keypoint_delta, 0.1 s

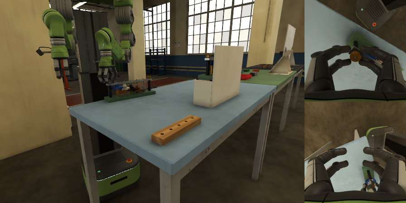R -421 97 794, 1 100 1, -40 0 92, 35, tips 18 -26 130, 18 25 131, -18 25 131, -18 -25 131. L -256 151 959, 0 100 0, 32 0 95, 18, tips 19 17 131, 18 -17 131, -18 -17 131, -18 17 131. Base. Camera 1118, -1 27 96, 100 3 0

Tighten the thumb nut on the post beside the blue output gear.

R500500500502500496498500505t500500500i500500500m500500500r500500500 L500500500490499503512499499t500500501i500499500m500500500r500499500 B500500500
